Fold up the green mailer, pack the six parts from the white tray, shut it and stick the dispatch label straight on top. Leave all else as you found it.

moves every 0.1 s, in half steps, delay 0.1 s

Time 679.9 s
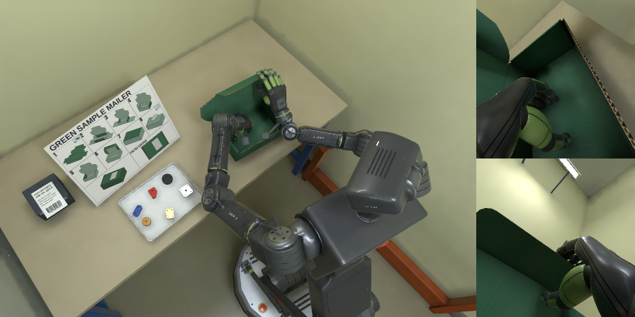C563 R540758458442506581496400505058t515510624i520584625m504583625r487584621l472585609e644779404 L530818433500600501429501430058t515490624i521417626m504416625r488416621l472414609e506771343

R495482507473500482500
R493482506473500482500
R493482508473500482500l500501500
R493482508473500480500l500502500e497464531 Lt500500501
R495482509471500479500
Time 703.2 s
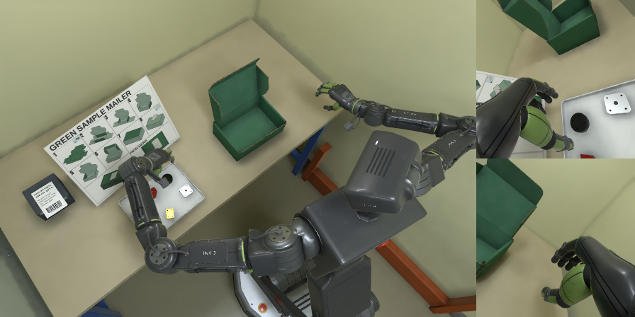C563 R605775452465585540444447564045t515517625i521577625m504577625r487577621l473580610e708731394 L456801381502600503452503412081t515502625i522405626m505406627r488443609l475434608e472747293

Lm501494499r501503481l501507468
Ll500499485
Lr500499495
hold
hold
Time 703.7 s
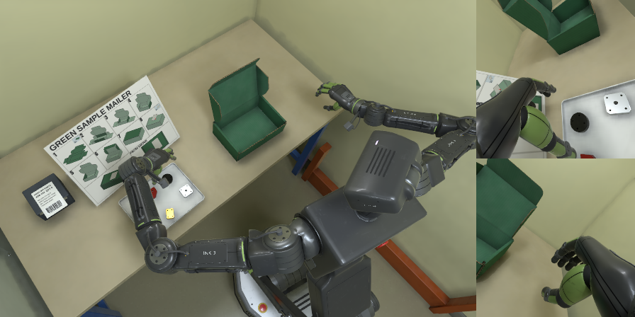C563 R605775452465585540444447564045t515517625i521577625m504577625r487577621l473580610e708731394 L456801381502600503452503412096t515512623i524394624m506394625r490460569l479461561e472747293

hold
hold
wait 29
L505520498t500485501i500512501m500510500
L508542495t500483501i500514501m500512500
L508552495t500485501i500513500m500512500
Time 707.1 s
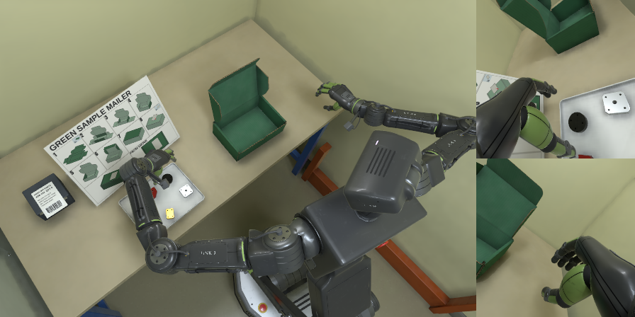C563 R605775452465585540444447564045t515517625i521577625m504577625r487577621l473580610e708731394 L457804381502600503452503412088t515504624i524402626m506399625r490460566l479461560e472747293

L506550496i500511500m500512500
L505544498t500495500i500505500m500511500
L503538497t500496500i500504500m500505500
L501532498i500501500
L501524498t500492500i500505500m500502500r500500498l500499498e502504507
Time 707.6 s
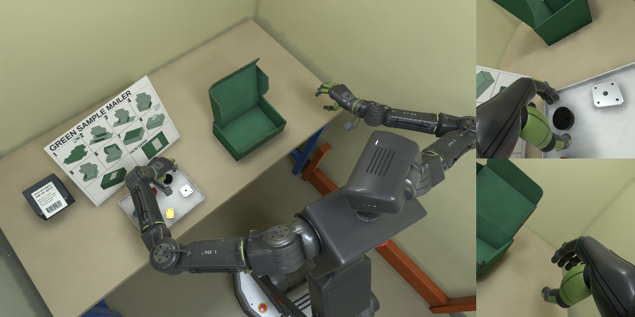C563 R605775452465585540444447564045t515517625i521577625m504577625r487577621l473580610e708731394 L458816380502600503452503412062t515492624i524414625m506415625r490460566l479461560e474753294

L501512498t500498500i500501500r500500499l500499499
Lt500492500i500503500m500505500r500500498l500499498
Lt500501500i500498500m500500499r500500501l500500501
Lm500499500
Lt499495500i500505500m500505500
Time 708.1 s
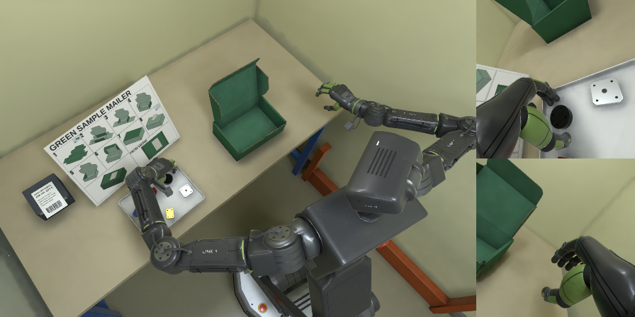C563 R605775452465585540444447564045t515517625i521577625m504577625r487577621l473580610e708731394 L458818381501600502452503412058t516490624i524417625m506417625r490460565l478461559e474753295

L501504496i500505500m500505500
L501498496i500505500m500505500
Li500505500m500505500
Lt500495500i500505500
L503498499i500505500m500505500
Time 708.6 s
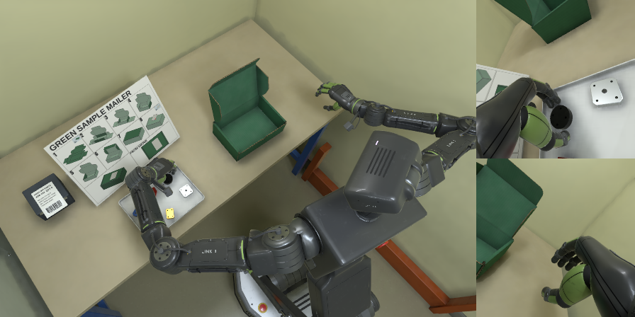C563 R605775452465585540444447564045t515517625i521577625m504577625r487577621l473580610e708731394 L458818381502600502452503412048t515487624i524424626m506424625r490460566l478461560e474753295

Lt500495500i500505500m500505500
Lt500495500i500505500m500505500
Lt500495500i500506500m500505500
Lt501500500i500501500m500505500
L501496498t500498500i500502500m500501500
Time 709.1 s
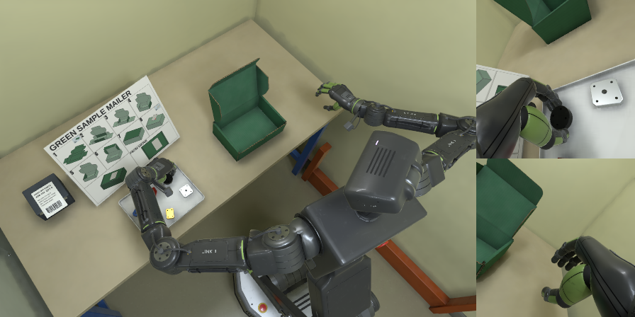C563 R605775452465585540444447564045t515517625i521577625m504577625r487577621l473580610e708731394 L458818381502600503452503412038t515483625i524430626m506431625r490460566l478461560e474753294

L501486498t501491499i500504499m500502499r500500499l501500499
L501470498t501484497i499507498m500504498r500500497l501500497
L500454500t501486498
L501446498t501486498i499508498m500506498r500500497l501500497
L501450498i499509498m500507498r500500497l501500498
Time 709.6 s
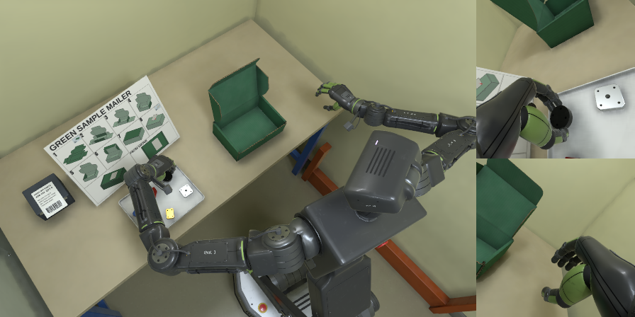C563 R605775452465585540444447564045t515517625i521577625m504577625r487577621l473580610e708731394 L458811381501600503452503412036t515481624i524430625m506431625r490460563l479461557e473751293

L501460498t501486497r500500497l500500498
L503478499t501485497r500500497l500500498
Lr500500497l500500498
Lt501484497l500499498
Li499509498r500499498l500499498
L503494499t501483497r500499498
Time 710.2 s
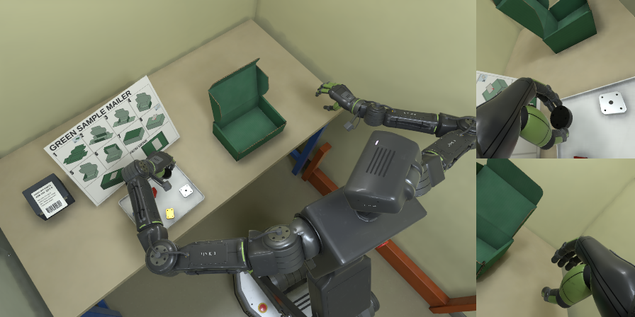C563 R605775452465585540444447564045t515517625i521577625m504577625r487577621l473580610e708731394 L458805381502600503452503412035t515482624i524431625m506432625r490460559l479460553e472748292

L512472502m500507498l500499499
L527448508500498500500r499499499l500499499
L551442517500488500500t502482497i498510498
L572448524500476500500m499508498r500499499
L581466528499468502500t502481496m499509497r500498499
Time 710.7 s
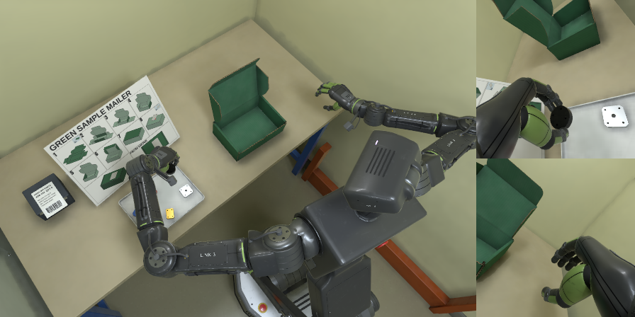C563 R605775452465585540444447564045t515517625i521577625m504577625r487577621l473580610e708731394 L464796383501600503455503411035t514481624i524431625m507432625r490459557l478459551e471745290

L581484528498464499500
L581494528499464497500m500508497
L579496529500462500500e500504523
L578496526500462500500
L580496527500462500500
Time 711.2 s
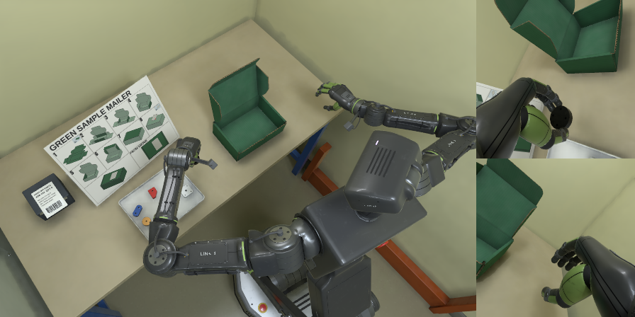C563 R605775452465585540444447564045t515517625i521577625m504577625r487577621l473580610e708731394 L486792391500600502486502401035t515481624i524431626m506432625r490457556l478459551e471744292

L580496527500462500500
L579496529500462500500
L581496529500462500500
L584496533500462500500
L588498545500470500500
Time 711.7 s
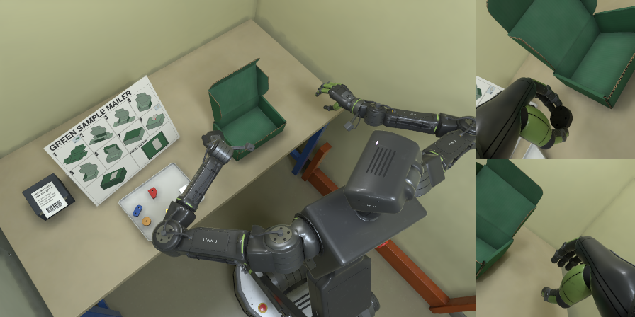C563 R605775452465585540444447564045t515517625i521577625m504577625r487577621l473580610e708731394 L505791399500600502518502402035t515481624i524431626m506432625r490457556l478459551e475752309

L591500554500478500500
L588502562e564516604
L583502569499496502500e565504596
L572502577e568500587
L563504585e569496579
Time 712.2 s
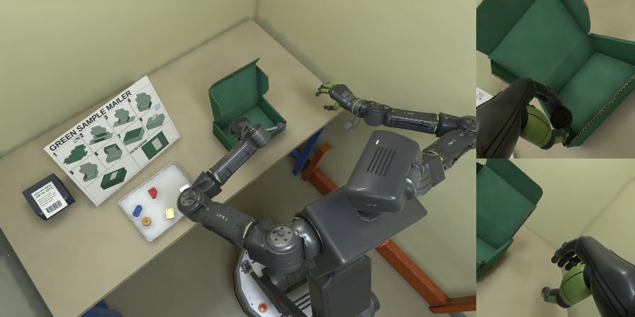C563 R606775452465585540444447564045t515517625i521577625m504577625r487577621l473580610e708731394 L531792416499600501539501408035t515481624i524431626m506432625r490457556l478459551e490759337

L554504590e571490573
L549506593e575486568
L546512591e578484560
L542526583e580488550
L527554555e561508525
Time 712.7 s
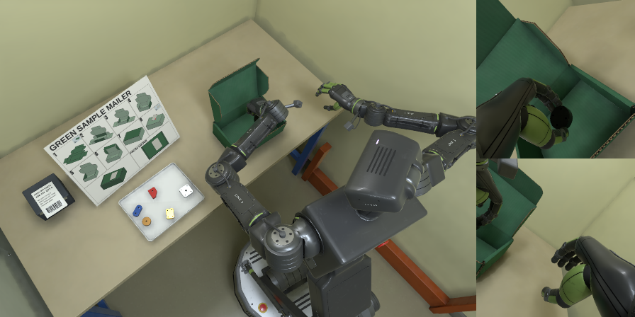C563 R605775452465585540444447564045t515517625i521577625m504577625r487577621l473580610e708731394 L547795442499600500539501408035t515481624i524431626m506432625r490457556l478459551e511756357

L509582522e532518505
L497584503e509510499
L494568498e504500501
L494550498503500499500e503494503
L499534497e502492505
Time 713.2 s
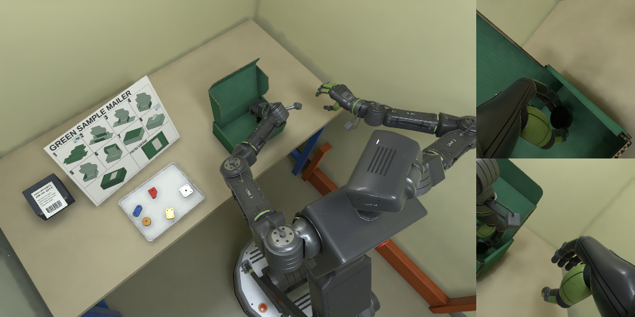C563 R605775452465585540444447564045t515517625i521577625m504577625r487577621l473580610e708731394 L550813450499600501539501408035t515481624i524431626m506432625r490457556l478459551e520757361

L499514497e502494505
hold
hold
hold
hold
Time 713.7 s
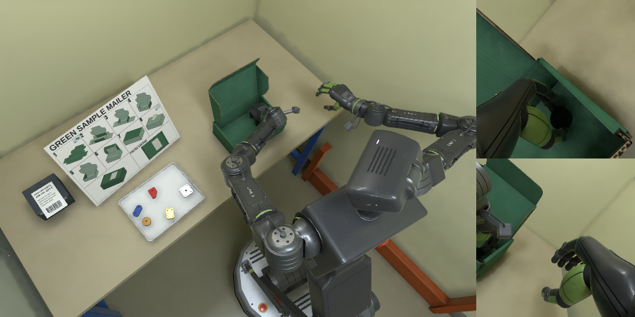C563 R606775452465585540444447564045t515517625i521577625m504577625r487577621l473580610e708731394 L550818450499600501539502408035t515481624i524431626m506432625r490457556l478459551e520756362

hold
hold
L498500495
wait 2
L499498497
hold
Lt501491499i499505499m500504499
Lt500499500i500500501m500501500
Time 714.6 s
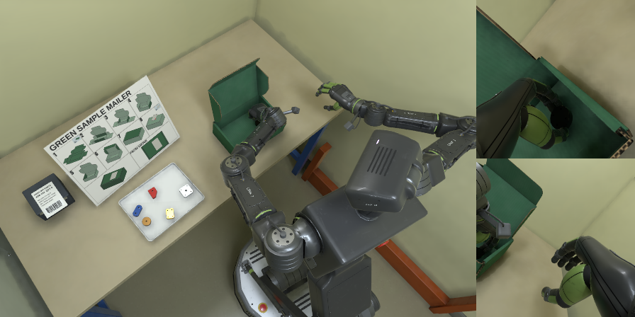C563 R606775452465585540444447564045t515517625i521577625m504577625r487577621l473580610e708731394 L550818450499600501539502408035t515481624i524431626m506432625r490457556l478459551e519756361

Lt500502500i500498500m500498500
Lt500504500i500496500m500496500
Lt500509500i500488499m500487500r500501502l500501501
Lt500509500i500488500m500487500r500500504l501503503
Lt500503500i500493500m500492500r500501504l501502505
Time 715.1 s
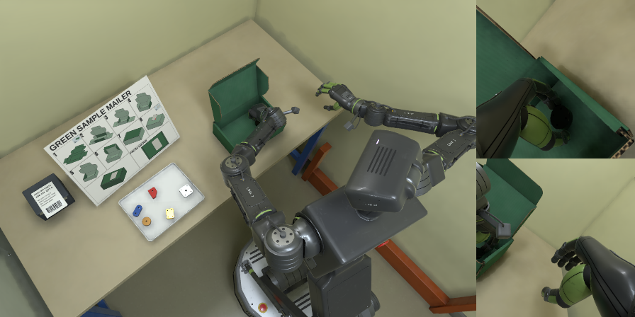C563 R605775452465585540444447564045t515517625i521577625m504577625r487577621l473580610e708731394 L550818450499600501539502408051t515489625i524422626m506423626r490457557l478459552e519756361

Li500498500r500503505
L499482497t500498500r500503504
L499454497r500501504l500500502
L499424497t500499500r500500502
L499402496r500500502l500500502
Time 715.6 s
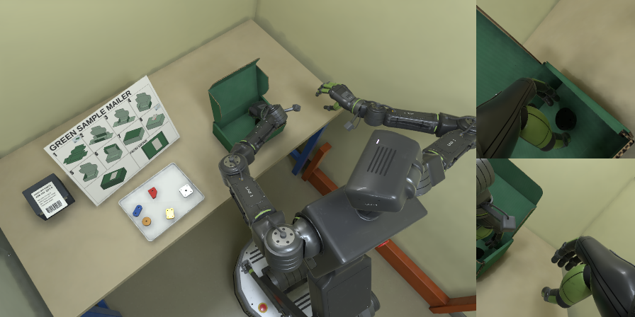C563 R605775452465585540444447564045t515517625i521577625m504577625r487577621l473580610e708731394 L550812450499600501539502408057t515489625i524417626m506418626r490460564l479461557e518754362

L488406474r500500502e462458499
L472432443l500500502e436472477
L458460417e420490456
L452478404
L449488400
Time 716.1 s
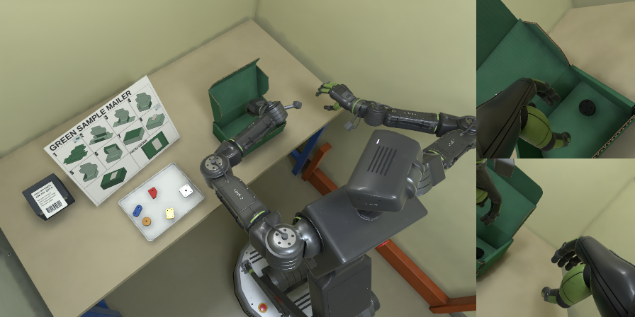C563 R605775452465585540444447564045t515517625i521577625m504577625r487577621l473580610e708731394 L544793437499600502539503408056t515489625i524417626m506418626r490460566l478461560e504747357

L446492402
L438492407e431496426
L426494416e432490418
L417496423498498499500e437488411
L415498424498496499500e444486407
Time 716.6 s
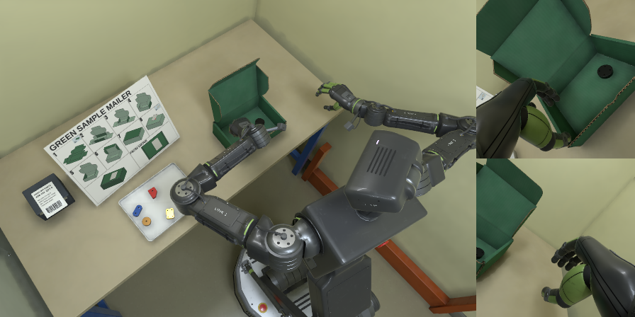C563 R606775452465585540444447564045t515517625i521577625m504577625r487577621l473580610e708731394 L527791412499600502539503408056t515489625i524417626m506418626r490460566l478461560e484747336

L414498426500492500500e452484404
L416498427500488500500
L416496427500482500500
L416498427500480500500
L416500427500480500500
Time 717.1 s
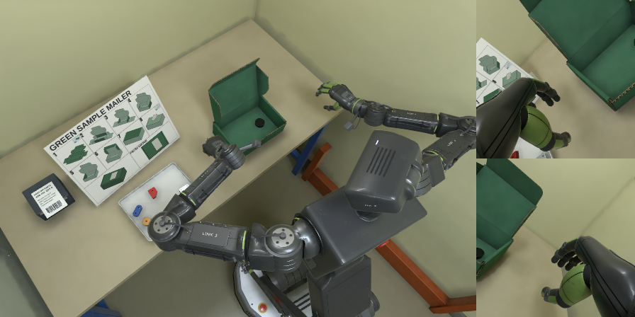C563 R605775452465585540444447564045t515517625i521577625m504577625r487577621l473580610e708731394 L504791392499600503549503413056t515489625i524417626m506418626r490460566l478461560e472743309

L416502427500480500500
L419514430500484500500
L426532435502490501500
L437542445499494502500
L453540459
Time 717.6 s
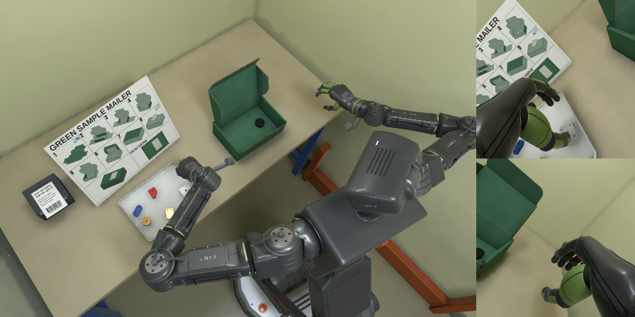C563 R605775452465585540444447564045t515517625i521577625m504577625r487577621l473580610e708731394 L482796373498600503561504421056t515489625i524417626m506418626r490460566l478461560e470737283

L471528475
hold
L499500497
hold
hold
hold
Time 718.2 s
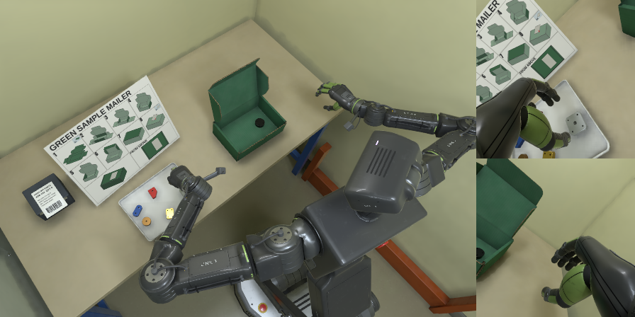C563 R605775452465585540444447564045t515517625i521577625m504577625r487577621l473580610e708731394 L477801368498600502561503421056t515489625i524417626m506418626r490460566l478461560e471735276

hold
L504498501
hold
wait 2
L499518497t500502500i500498500m500498500
L499538497e499506508
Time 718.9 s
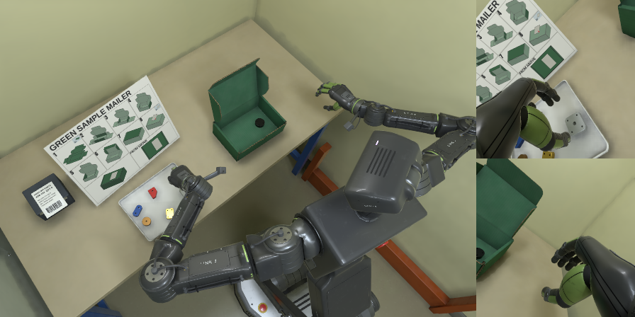C563 R605775452465585540444447564045t515517625i521577625m504577625r487577621l473580610e708731394 L477801369498600502561503421056t515489625i524417626m506418626r490460566l478461560e471736276

L499546497
L498544499
L499542497
L501538498
L501532498
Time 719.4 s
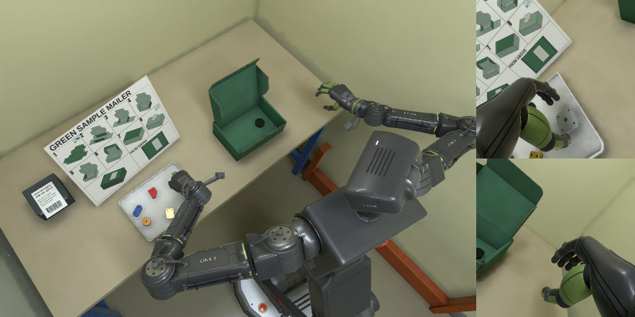C563 R605775452465585540444447564045t515517625i521577625m504577625r487577621l473580610e708731394 L477812369498600502561503421060t515491625i524416626m506416625r490460566l478461560e471739279

L501522498
L501510498
L501502498
Lt501500500
hold
Lt501495500i500504500m500505500
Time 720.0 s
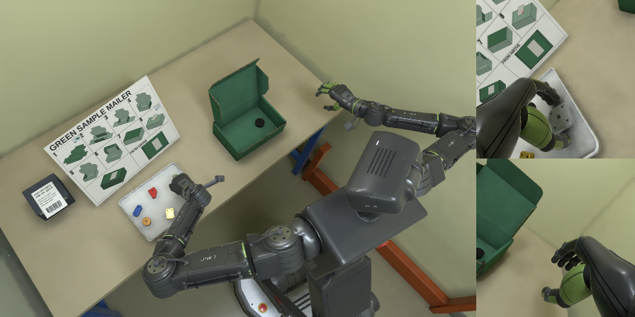C563 R605775452465585540444447564045t515517625i521577625m504577625r487577621l473580610e708731394 L477818369498600502561503421060t514491624i524416626m506416625r490460566l478461560e471741280

hold
Lm500505500
Lt501495500i500505500m500505500
Li500505500m500505500
Lt501495500i500506500m500505500
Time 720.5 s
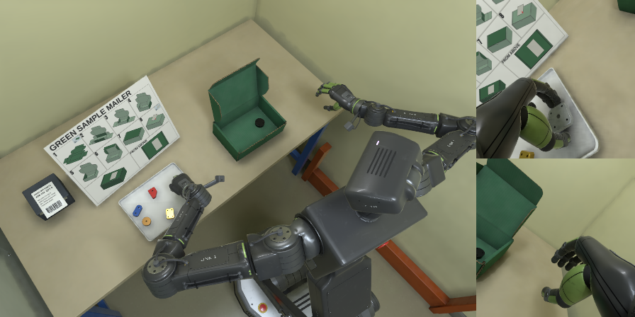C563 R605775452465585540444447564045t515517625i521577625m504577625r487577621l473580610e708731394 L477818368498600502561503421051t515489624i524422626m506423626r490460566l478461560e471741280

Li500507500m500505500
Lt500495500i500507500m500505500
Lt500495500i500507500m500506500
Lt500494500i500507500m500506500
Li500507500m500506500
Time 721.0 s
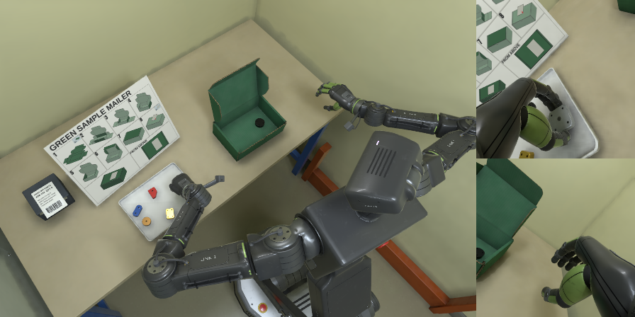C563 R605775452465585540444447564045t515517625i521577625m504577625r487577621l473580610e708731394 L477818368498600502561503421040t514487625i524431626m506431626r490460566l478461560e471741280

Lt501495500i500503499m500502499
Lt501488499i499505498m500503498r500500498l501500498
Lt502481497i499507497m500506497r500500497
Lt502479496i499508497m500507497r500500497l501499497
Lt502479496i499510497m500508497r500500497
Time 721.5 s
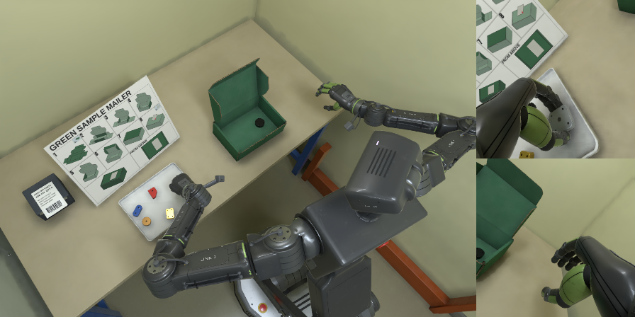C563 R605775452465585540444447564045t515517625i521577625m504577625r487577621l473580610e708731394 L477818368498600502561503421037t515486624i524434625m506433625r490460564l479461558e471741280

Lr500500497l501500498
Lr500500497l500500498
Li498510498r500500497l500500498
hold
Lt502480497r500499497l500499498
hold
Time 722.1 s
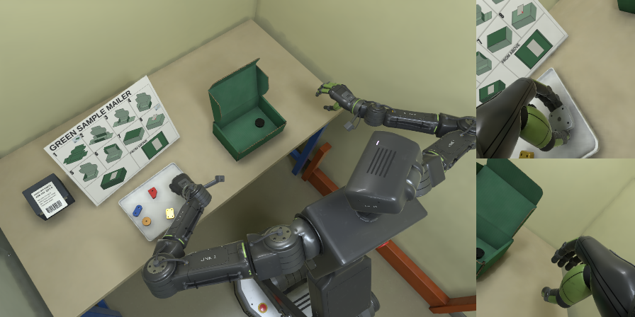C563 R605775452465585540444447564045t515517625i521577625m504577625r487577621l473580610e708731394 L477818368498600502561503421037t515485624i524434626m507433625r490460560l479460554e471741280

L498498499
L498486499r500499499l500499498
L498472499
L501456498502500501500
L503448499r499499499
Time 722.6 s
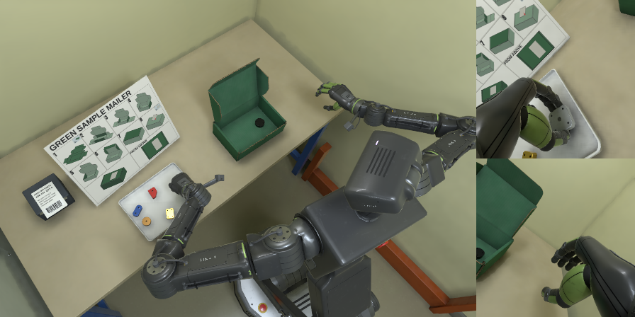C563 R605775452465585540444447564045t515517625i521577625m504577625r487577621l473580610e708731394 L477815369498600502562503421037t515485624i524434626m507433625r490459557l478459551e471740279

L501450498
L501460498
L501478498
hold
hold
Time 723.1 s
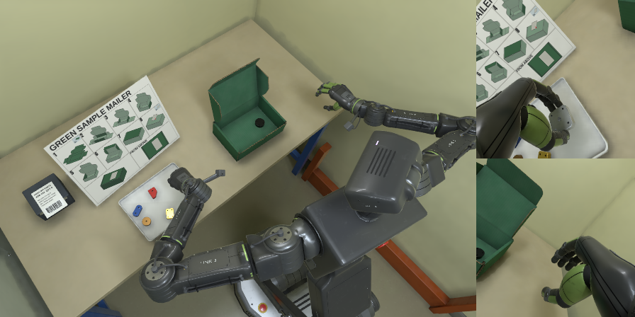C563 R605775452465585540444447564045t515517625i521577625m504577625r487577621l473580610e708731394 L477805368498600503561504421037t515485624i524434626m507433625r490458556l478458551e471736277

hold
L511474506
L522450515
L540440530500504500500
L556446544500508500500e494506557
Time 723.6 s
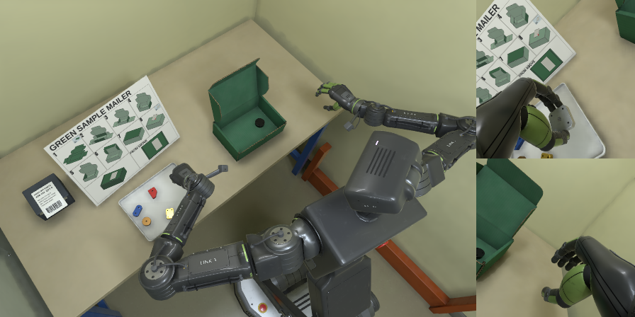C563 R605775452465585540444447564045t515517625i521577625m504577625r487577621l473580610e708731394 L479800370498600503561504421037t515485624i524434626m507433625r490458556l478458551e471736278

L569462557498512499500e493512576
L577482564498514499500e499520591
L580492566498516499500
L579494563500516500500
L579494563500516500500
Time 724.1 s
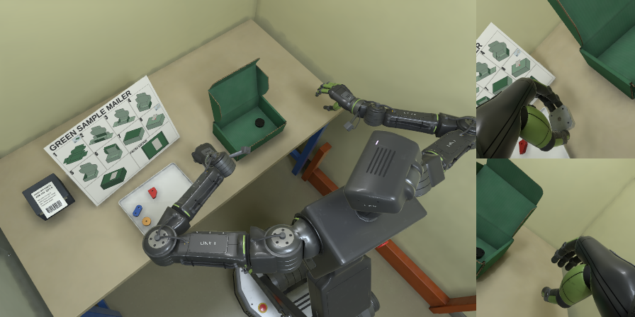C563 R605775452465585540444447564045t515517625i521577625m504577625r487577621l473580610e708732394 L499791388498600502551502414037t515485624i524434626m507433625r490458556l478458551e470740299

L579496563500516500500
L579496565500514500500e530514592
L579498565500510500500e537510592
L579500565501506498500e546512591
L579502565501504498500e551512587
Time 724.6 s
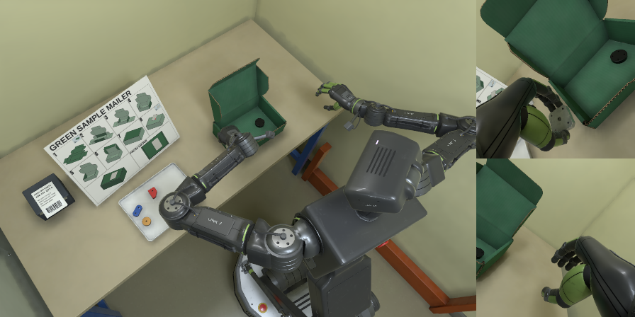C563 R605775452465585540444447564045t515517625i521577625m504577625r487577621l473580610e708731394 L521791407499600501540501408037t515485624i524434626m507433625r490458556l478458551e477745324

L573502567e558508585
L565502573
L546504583502500501500
L529508589
L520524586
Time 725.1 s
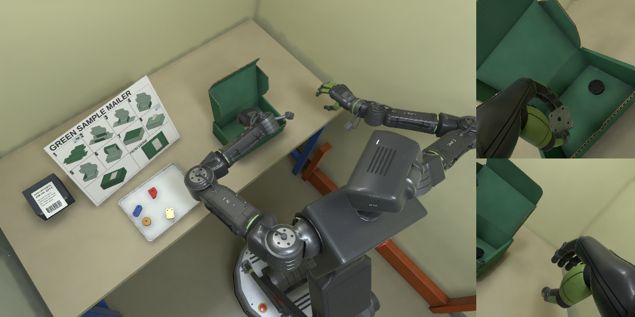C563 R606775452465585540444447564045t515517625i521577625m504577625r487577621l473580610e708731394 L538793429499600501539501408037t515485624i524434626m507433625r490458556l478458551e493747347

L514540573
L506566543
L500582513e525534503
L496576499e515530495
L495560496
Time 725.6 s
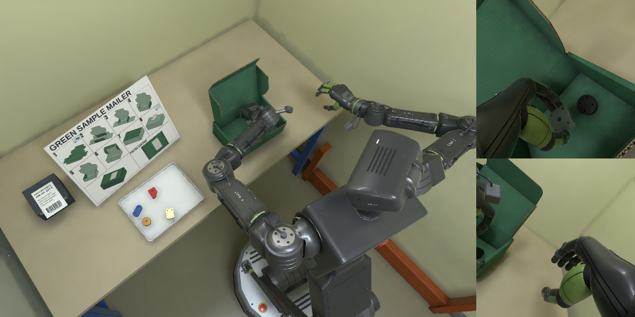C563 R606775452465585540444447564045t515517625i521577625m504577625r487577621l473580610e708731394 L540807442499600501539501408037t515485624i524434626m507433625r490458556l478458551e506752356

L498544495
L499530497
L499514497
hold
hold
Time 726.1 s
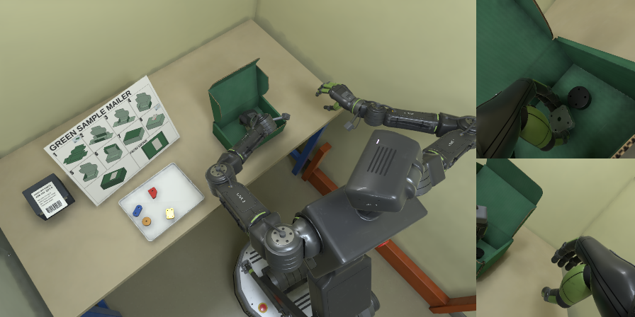C563 R606775452465585540444447564045t515517625i521577625m504577625r487577621l473580610e708731394 L540818442499600501539502408037t515485624i524434626m507433625r490458556l478458551e508757355

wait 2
Lt501490499i500505499m499504499
Lt499500500i500501500m500501500
Lt500502500i500498500m500498500
L499500497t500504500i500496500m500496500
Lt500509500i500484500m500485500r500501502l500501501
Lt500509500i500485499m500486500r501503503l501503503
Lt500509500i499488499r500501506l501502505
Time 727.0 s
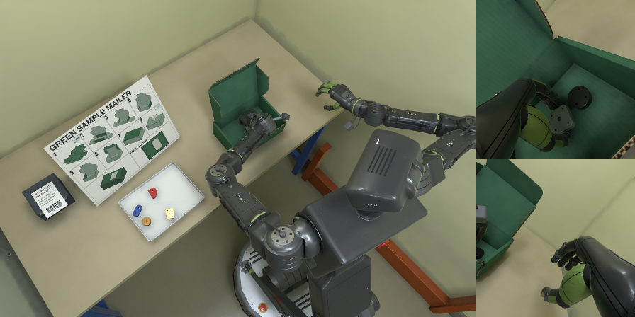C563 R605775452465585540444447564045t515517625i521577625m504577625r487577621l473580610e708731394 L540818442499600501539502408053t515491624i524423626m507423626r490459557l478459552e508757354

Li499496500m500497500r500500504
L501484496i500501500r500501503l500500502
L501458496t500501500r500500502l500500502
L498426499t500495500r500500502
L499406497t500491500r500500502l500500502e481454510
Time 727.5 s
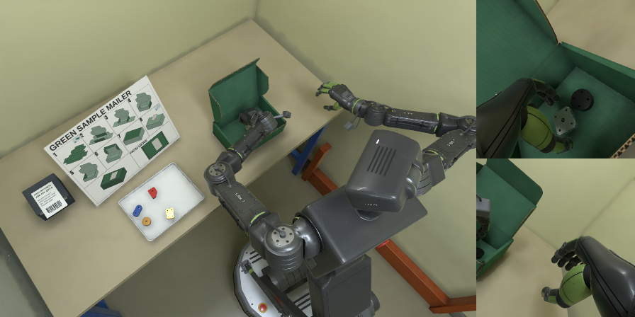C563 R605775452465585540444447564045t515517625i521577625m504577625r487577621l473580610e708731394 L540813442499600501539502408065t515497624i524418625m507417625r490460563l478461557e507756355

L497408480r500500502l500500502
L489424449r500500502
L482448421
L477470404l501500501
L465484404e439498439
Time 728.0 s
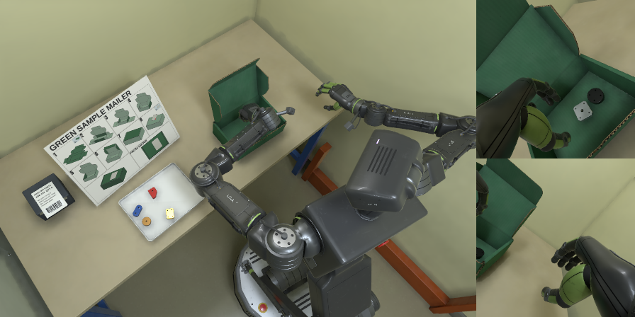C563 R605775452465585540444447564045t515517625i521577625m504577625r487577621l473580610e708731394 L538793430499600502539503408056t515489624i524418625m507417625r490460566l478461559e496748351

L447492411e436492430
L431494420e436490419
L423496425498504499500e439488410
L418496432498512499500e444482403
L418498440498522499500e449478394
